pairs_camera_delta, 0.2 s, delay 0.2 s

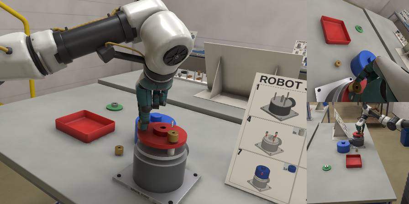R -23 46 570, -7 94 33, -16 -34 93, 9, tips 17 30 124, 15 63 124, 6 45 63, -10 43 56, -22 41 51. Base. Camera 387, 8 -94 -33

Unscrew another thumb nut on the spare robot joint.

position x=+1 y=+0 z=+2 rotation rx=-0.1 ry=+0.1 rz=+0.0 grip=+7 thumb thumb_x=+1 thumb_y=-5 thumb_z=+0 index index_x=+0 index_y=+4 index_z=+0 middle middle_x=+0 middle_y=-1 middle_z=+0 ring ring_x=+0 ring_y=+0 ring_z=+0 little little_x=+1 little_y=-1 little_z=+1 | base forward=+0 left=+0 turn_left=+0.0
